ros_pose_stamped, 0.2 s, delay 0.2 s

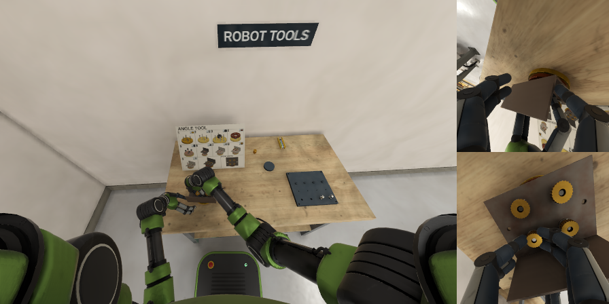R 458 175 73, 0 0 -100, -30 -95 0, 15, tips 0 -17 144, 12 15 146, -12 16 146. L 393 210 87, 17 -61 -77, 76 58 -29, 70, tips 0 44 145, 12 -42 146, -12 -42 146. Base. Head 0 52. Camera 108 2 887, 62 0 -78, 0 -100 0
right_pose: {position: {x: 0.4581, y: 0.1753, z: 0.0729}, orientation: {x: 0.988, y: -0.154, z: -0.002, w: 0.002}}
right_gripper: {position: 0.0153}
right_thumb: {thumb_x: 0.0000, thumb_y: -0.0167, thumb_z: 0.1444}
right_index: {index_x: 0.0115, index_y: 0.0150, index_z: 0.1460}
right_middle: {middle_x: -0.0115, middle_y: 0.0163, middle_z: 0.1462}
left_pose: {position: {x: 0.3928, y: 0.2102, z: 0.0865}, orientation: {x: 0.375, y: 0.864, z: -0.260, w: 0.213}}
left_gripper: {position: 0.0695}
left_thumb: {thumb_x: 0.0000, thumb_y: 0.0443, thumb_z: 0.1452}
left_index: {index_x: 0.0115, index_y: -0.0423, index_z: 0.1465}
left_middle: {middle_x: -0.0115, middle_y: -0.0423, middle_z: 0.1465}
base: {forward: 0.0000, left: 0.0000, turn_left: 0.000}
head: {pan: 0.001, tilt: 0.901}

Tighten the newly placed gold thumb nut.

right_pose: {position: {x: 0.4581, y: 0.1751, z: 0.0741}, orientation: {x: 0.988, y: -0.155, z: 0.000, w: 0.002}}
right_gripper: {position: 0.0189}
right_thumb: {thumb_x: 0.0000, thumb_y: -0.0192, thumb_z: 0.1445}
right_index: {index_x: 0.0115, index_y: 0.0174, index_z: 0.1461}
right_middle: {middle_x: -0.0115, middle_y: 0.0184, middle_z: 0.1463}
left_pose: {position: {x: 0.3929, y: 0.2100, z: 0.0865}, orientation: {x: 0.375, y: 0.864, z: -0.260, w: 0.213}}
left_gripper: {position: 0.0696}
left_thumb: {thumb_x: 0.0000, thumb_y: 0.0445, thumb_z: 0.1452}
left_index: {index_x: 0.0115, index_y: -0.0427, index_z: 0.1465}
left_middle: {middle_x: -0.0115, middle_y: -0.0427, middle_z: 0.1465}
head: {pan: -0.001, tilt: 0.901}
